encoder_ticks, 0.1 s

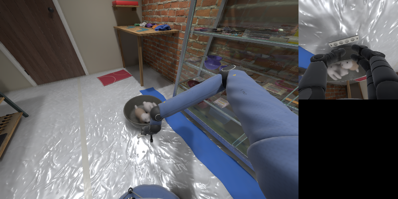R joints 89 23 -122 124 -52 -43 91, 608 10 196, 40 18 -90, -5 98 18, 15, tips 0 -20 177, 15 18 178, -15 18 178. Torso joints 141. Base. Head 0 40. Camera 139 -3 966, 76 0 -65, 0 -100 0
3066,2305,658,3457,1451,1562,3087,15,0,-20,177,15,18,178,-15,18,178,141,0,0,2048,2048,2505

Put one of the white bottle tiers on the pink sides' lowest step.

3004,2288,646,3378,1522,1521,3042,15,0,-20,177,15,18,179,-15,18,178,146,0,0,2048,2049,2505
